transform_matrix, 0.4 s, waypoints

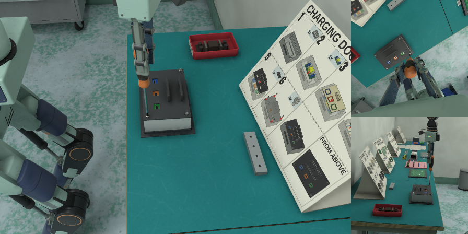R 420 -122 234, -1 -1 -100, -30 -95 2, 31. Base. Camera 435 -707 687, 6 67 -74, 100 -8 0
matrix: 0.955 -0.297 -0.006 0.420 -0.297 -0.955 -0.014 -0.122 -0.001 0.015 -1.000 0.234; gripper: 0.031
base: 0.000 0.000 0.000

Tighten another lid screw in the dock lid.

matrix: 0.301 -0.954 0.005 0.420 -0.954 -0.301 -0.006 -0.125 0.007 -0.003 -1.000 0.229; gripper: 0.000
